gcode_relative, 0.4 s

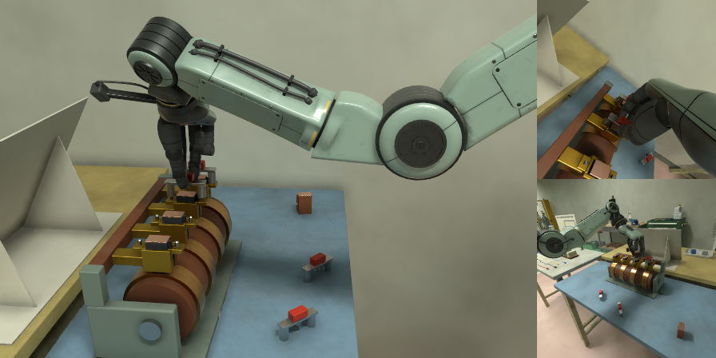R 741 -212 1020, 0 -3 -100, -1 -100 3, 11, tips 20 41 148, 31 71 150, 8 70 149, -13 52 67. Base. Camera 528 546 1332, 8 -92 -38, -100 -8 -1

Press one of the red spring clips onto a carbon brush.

G91 G1 X-0.9 Y0.9 Z-3.1 A0.0 B0.0 C0.0 S0.0
